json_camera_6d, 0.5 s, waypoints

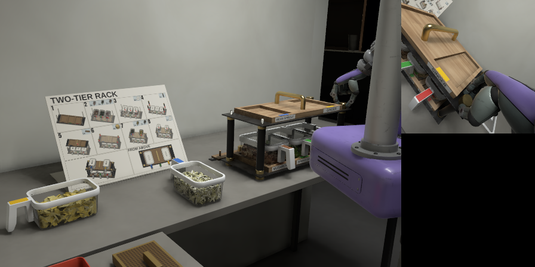R 518 -109 1409, 0 96 27, -77 -17 61, 22, tips 18 31 121, 23 67 122, 6 68 122, -8 30 74, -18 31 67. Base. Camera 1274, 0 -96 -27
{"arm": {"position": [0.518, -0.109, 1.409], "rotation": [-0.638, 0.211, -0.740, -0.770, -0.173, 0.615], "gripper": 0.022, "thumb": [0.018, 0.031, 0.121], "index": [0.023, 0.067, 0.122], "middle": [0.006, 0.068, 0.122], "ring": [-0.008, 0.030, 0.074], "little": [-0.018, 0.031, 0.067]}, "base": [0.000, 0.000, 0.000]}

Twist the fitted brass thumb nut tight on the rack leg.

{"arm": {"position": [0.521, -0.108, 1.407], "rotation": [-0.749, 0.181, -0.637, -0.662, -0.203, 0.721], "gripper": 0.005, "thumb": [0.017, 0.046, 0.117], "index": [0.023, 0.059, 0.121], "middle": [0.006, 0.059, 0.119], "ring": [-0.008, 0.030, 0.069], "little": [-0.017, 0.031, 0.064]}, "base": [0.000, 0.000, 0.000]}
